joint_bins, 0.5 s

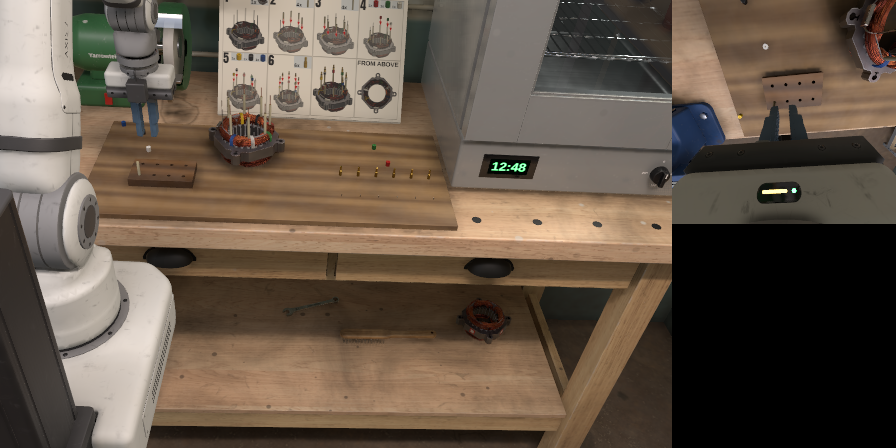R joints 2 22 121 -1 37 -3, 497 -20 121, 0 -1 -100, 2 -100 1, 14. Torso joints 569. Base. Camera -548 -306 767, 77 -6 -63, -1 -100 7

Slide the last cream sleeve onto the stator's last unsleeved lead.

120 136 141 128 107 136 32 128 128 128 128
